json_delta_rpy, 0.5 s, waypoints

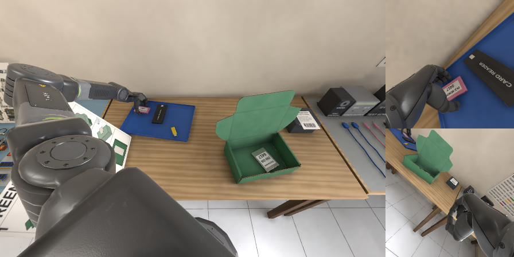R 401 -441 982, 13 16 -98, 63 75 21, 0, tips 16 41 106, 19 50 107, 7 45 63, -10 43 56, -22 41 51. L 368 683 799, 0 0 -100, -90 -43 0, 63, tips 15 -8 124, 21 -86 125, 4 -86 125, -13 -87 122, -27 -88 109. Base. Head 39 50. Camera 57 49 1414, 48 40 -78, 63 -78 -1

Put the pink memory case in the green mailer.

{"right": {"position": {"x": -0.1, "y": 0.0, "z": 0.0}, "rotation": {"roll": 0.1, "pitch": 0.0, "yaw": 0.0}, "thumb": {"thumb_x": 4.1, "thumb_y": 17.1, "thumb_z": -11.7}, "index": {"index_x": 4.0, "index_y": -16.3, "index_z": -11.7}, "middle": {"middle_x": 0.0, "middle_y": 0.0, "middle_z": -0.2}, "ring": {"ring_x": -0.1, "ring_y": 0.1, "ring_z": -0.1}, "little": {"little_x": 0.3, "little_y": 0.1, "little_z": 0.0}}, "left": {"position": {"x": -0.1, "y": 0.0, "z": -1.7}, "rotation": {"roll": 0.0, "pitch": 0.1, "yaw": 0.0}, "grip": 0.47, "thumb": {"thumb_x": 0.1, "thumb_y": -8.1, "thumb_z": 0.0}, "index": {"index_x": 0.0, "index_y": 9.2, "index_z": 0.0}, "middle": {"middle_x": 0.0, "middle_y": 9.8, "middle_z": 0.0}, "ring": {"ring_x": 0.0, "ring_y": 10.1, "ring_z": 0.0}, "little": {"little_x": -0.1, "little_y": 8.4, "little_z": -0.2}}, "base": {"forward": 0.1, "left": -0.2, "turn_left": 0.0}}
